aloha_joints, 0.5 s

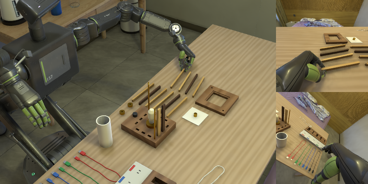R joints 7 115 30 117 -72 78 -142, 367 -325 307, 0 0 -100, 100 0 0, 96, tips 15 -12 123, 21 106 124, 4 106 125, -13 107 122, -28 104 102. L joints 95 87 -115 69 149 -45 -23, 460 544 15, 13 -59 -80, -98 -21 0, 0, tips 16 -38 123, 17 -55 125, 7 -45 63, -11 -42 56, -22 -42 51. Torso joints 257. Base. Camera 1195 -809 1128, -47 61 -64, 80 59 -3
[1.662, 1.519, -1.999, 1.197, 2.598, -0.792, -0.408, 0.00, 0.016, -0.038, 0.123, 0.017, -0.055, 0.125, 0.007, -0.045, 0.063, -0.011, -0.042, 0.056, -0.022, -0.042, 0.051, 0.118, 2.010, 0.530, 2.038, -1.248, 1.370, -2.481, 1.00, 0.015, -0.012, 0.123, 0.021, 0.106, 0.124, 0.004, 0.106, 0.125, -0.013, 0.107, 0.122, -0.028, 0.104, 0.102, 0.257, 0.000, 0.000, 0.000]

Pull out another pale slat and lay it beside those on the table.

[1.661, 1.518, -1.999, 1.202, 2.595, -0.786, -0.403, 0.00, 0.018, -0.051, 0.119, 0.019, -0.043, 0.120, 0.007, -0.045, 0.063, -0.011, -0.043, 0.056, -0.021, -0.042, 0.051, 0.118, 2.010, 0.530, 2.038, -1.248, 1.370, -2.481, 1.00, 0.015, -0.012, 0.123, 0.021, 0.106, 0.124, 0.004, 0.106, 0.125, -0.013, 0.107, 0.122, -0.028, 0.104, 0.102, 0.257, 0.000, 0.000, 0.000]
